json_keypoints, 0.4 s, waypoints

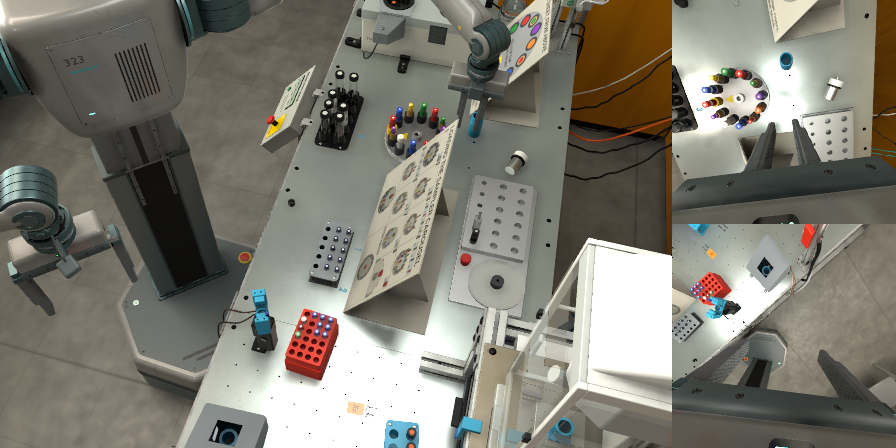R 494 -170 1304, 0 0 -100, 0 -100 0, 128. L 295 744 1071, -1 -1 -100, 67 74 -1, 30. Base. Camera 1128 -26 2254, -50 24 -83, 44 90 0
{"right": {"points": [493.8, -169.7, 1424.2, 493.5, -95.9, 1304.1, 493.5, -243.9, 1304.3]}, "left": {"points": [296.3, 745.0, 1191.0, 312.2, 762.7, 1070.8, 278.2, 725.5, 1071.3]}, "base": [0.0, 0.0, 0.000]}

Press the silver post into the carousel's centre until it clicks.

{"right": {"points": [493.5, -169.8, 1424.2, 493.4, -96.0, 1304.1, 493.3, -244.0, 1304.3]}, "left": {"points": [458.1, 693.5, 1193.8, 473.9, 711.4, 1073.5, 439.9, 674.2, 1074.0]}}
